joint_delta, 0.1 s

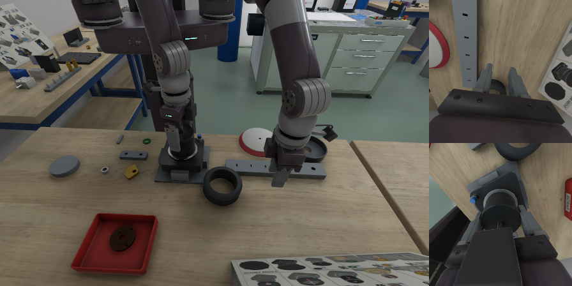R joints -25 33 47 77 -1 23 -30, 411 -27 118, 0 0 -100, 83 -56 0, 77. L joints -1 73 13 47 0 48 -110, 601 181 96, 0 0 -100, 93 -35 0, 36. Torso joints 878. Base. Camera 851 -71 499, -69 23 -68, 30 95 2

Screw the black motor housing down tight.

R499498501502500500516490 L500499501501500499500500 B500500500
